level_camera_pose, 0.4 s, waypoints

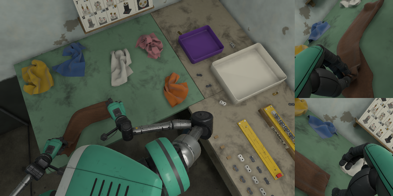R -184 1109 404, -19 91 38, -40 -42 81, 45, tips 15 17 124, 24 77 125, 7 77 125, -10 41 66, -22 39 60. L -433 1182 231, 5 97 22, -21 23 -95, 0, tips 16 -44 123, 22 -58 126, 4 -56 125, -12 -52 122, -28 -54 109. Base. Camera 2042, 0 92 39, 100 0 0
R454777351481591538460458581045t500500500i500500500m500500500r500500500l500500500 L392796308505597522479523405000t500500500i500500500m500500500r500500500l500500500 B500500500

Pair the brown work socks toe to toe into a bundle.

L394786315505599516470517406000t500501500i499504498m500501500r500501500l500501500
